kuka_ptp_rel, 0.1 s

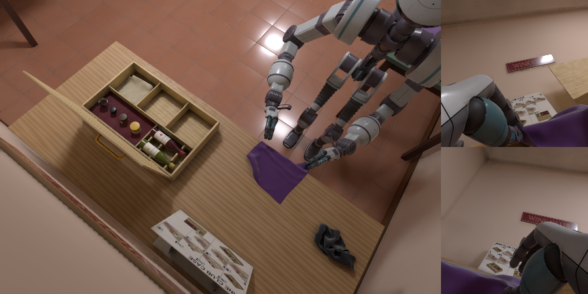R joints 0 30 -6 115 19 14 17, 581 -223 843, 81 40 -42, 47 -1 89, 36, tips 22 30 153, 30 86 154, 6 86 155. L joints 3 7 -13 114 -38 10 53, 582 29 828, 79 -45 -42, -47 1 -88, 0, tips 21 -49 154, 29 -64 155, 6 -62 155. Torso joints 480. Base. Camera 1336 -141 2197, -37 -17 -91, -58 81 8

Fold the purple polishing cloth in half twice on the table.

R: PTP_REL {A1 0.12, A2 -0.20, A3 -0.28, A4 -0.39, A5 -0.14, A6 0.30, A7 -0.12}
R: GRIP(40.0)
R: SET_index({index_x 0.0, index_y 1.0, index_z 0.0})
R: SET_middle({middle_x 0.0, middle_y 1.0, middle_z 0.0})
